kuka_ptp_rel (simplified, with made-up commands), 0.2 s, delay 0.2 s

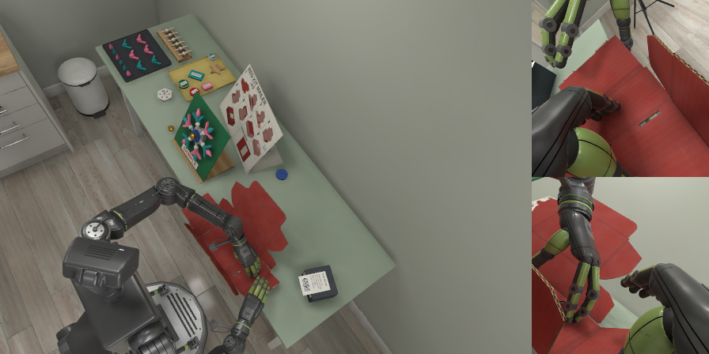R joints -15 18 12 126 75 -38 -48, 435 -199 907, 66 39 -64, 55 33 77, 96, tips 15 -11 123, 21 106 124, 4 107 125, -13 107 122, -29 105 102. L joints 73 16 -83 83 89 -56 -27, 461 -77 866, 1 1 -100, -2 100 1, 96, tips 15 12 123, 21 -105 125, 3 -109 125, -12 -107 122, -28 -103 103. Torso joints 397. Base. Camera 171 -390 2444, 34 33 -88, 82 -57 10

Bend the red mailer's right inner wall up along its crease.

R: PTP_REL {A1 0.85, A2 0.81, A3 0.01, A4 0.63, A5 -0.18, A6 -1.02, A7 1.64}
L: SET_middle({middle_x 0.5, middle_y 1.1, middle_z 0.9})
